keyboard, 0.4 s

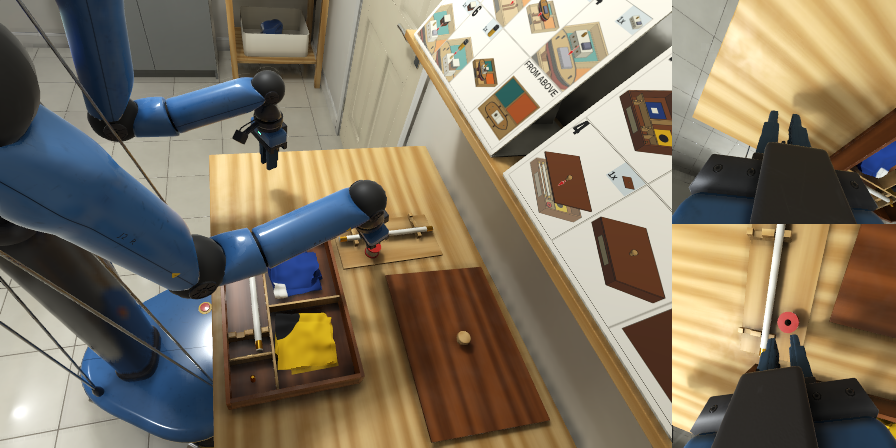R 174 725 523, 22 93 29, 55 13 -82, 19. L -87 723 748, 0 100 0, 61 0 -79, 18. Base. Camera 1619, 10 79 61, 99 -13 0

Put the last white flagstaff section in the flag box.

R> d10 f8 w44 i3 e17 j1 z9
